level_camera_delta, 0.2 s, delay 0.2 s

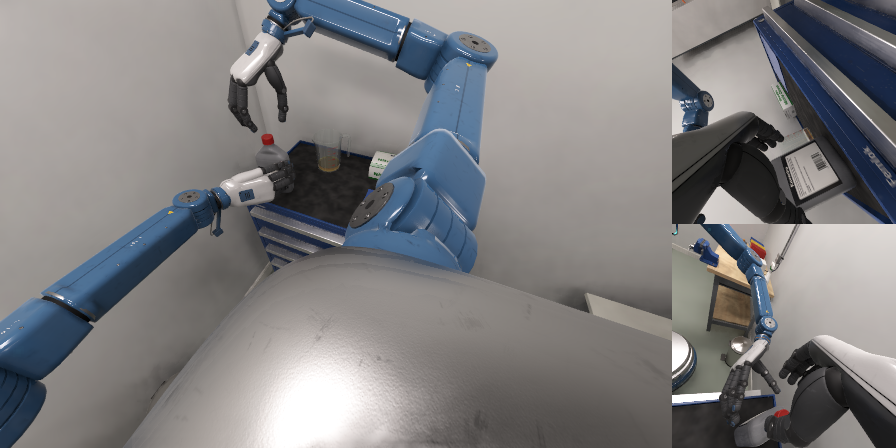R -203 301 660, 2 100 0, -84 2 -55, 70, tips 21 20 176, 30 112 178, 6 112 178, -18 113 173, -39 115 155. L -239 493 644, 3 21 98, -100 1 3, 136, tips 21 15 175, 30 -148 177, 6 -149 178, -17 -150 173, -40 -148 145. Camera 605, 0 76 65, 100 0 0

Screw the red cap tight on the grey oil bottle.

R521472463499500500501t500500500i500500500m500500500r500500500l500500500 L468477434500495475500t500500501i500500500m500500500r500500500l500500500
